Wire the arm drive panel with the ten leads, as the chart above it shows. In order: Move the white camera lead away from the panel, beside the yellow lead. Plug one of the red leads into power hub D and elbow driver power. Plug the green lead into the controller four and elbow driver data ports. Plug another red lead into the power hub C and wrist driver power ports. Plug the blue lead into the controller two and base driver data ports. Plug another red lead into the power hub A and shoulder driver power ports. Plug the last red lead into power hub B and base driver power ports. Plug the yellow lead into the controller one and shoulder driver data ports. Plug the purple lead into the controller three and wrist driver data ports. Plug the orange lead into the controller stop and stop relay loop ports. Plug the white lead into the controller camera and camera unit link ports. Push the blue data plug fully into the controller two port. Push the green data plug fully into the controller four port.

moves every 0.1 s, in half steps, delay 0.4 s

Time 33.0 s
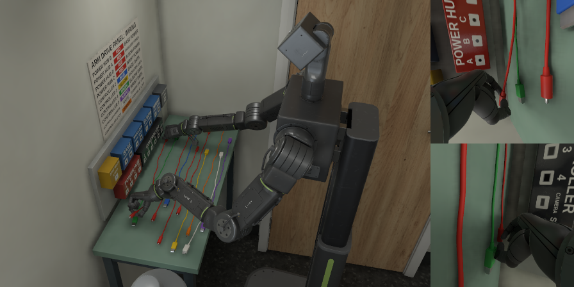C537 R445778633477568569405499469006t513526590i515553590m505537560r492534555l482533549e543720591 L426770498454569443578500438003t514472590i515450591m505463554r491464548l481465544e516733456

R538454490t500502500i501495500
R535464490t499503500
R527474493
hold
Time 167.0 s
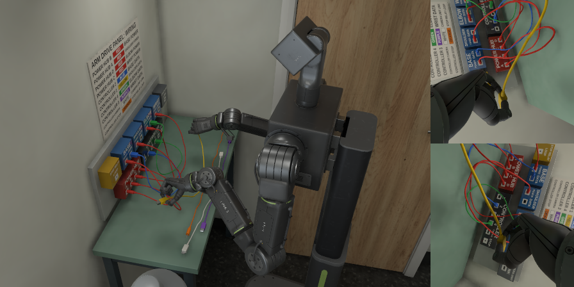C537 R478739594459553574412500452006t515525590i515551592m505538553r491536547l482535543e587734579 L457740487435561455557500418006t514475590i515449591m505462552r491464547l482465543e540740433

Re483534407
Re477532398
Re479524411
hold
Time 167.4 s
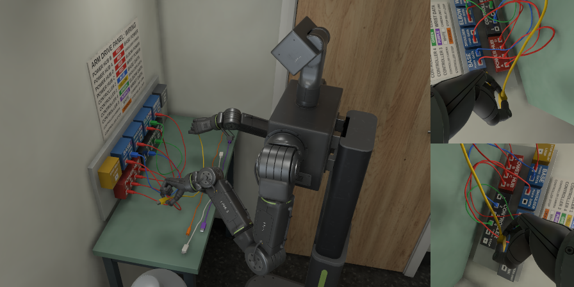C537 R478740595459553574412500452006t515525590i515551592m505538553r491536547l482535543e587735577 L457740487435561455557500418006t514475590i515449591m505462552r491464547l482465543e540741433

hold
hold
hold
hold
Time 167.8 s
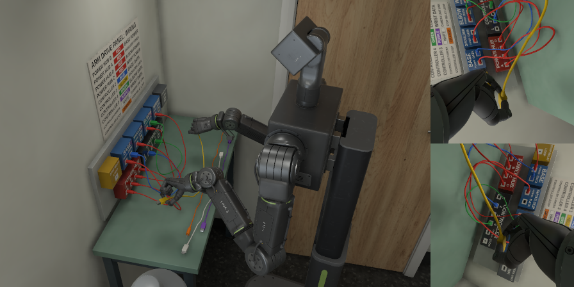C537 R478739594459554574413499451006t515525590i515551592m505538553r491536547l482535543e584740563 L457740487435561455557500418006t514475590i515449591m505462552r491464547l482465543e540740433

R499494496501496501500 L503500514500504500500
R494492494501490501500 L503502531500510500500
R490488493503482503500 L504502555500518500500
R484484493504474504500 L504504575499524501500
